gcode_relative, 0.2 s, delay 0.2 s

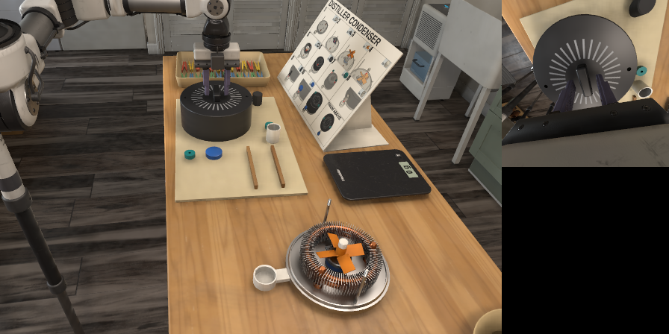R 611 345 110, 0 0 -100, 100 1 0, 40. Base. Camera 560 -615 632, 12 77 -63, 99 -12 5

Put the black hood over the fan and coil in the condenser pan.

G91 G1 X0.1 Y0.0 Z0.5 A0.0 B0.0 C0.0 S0.0
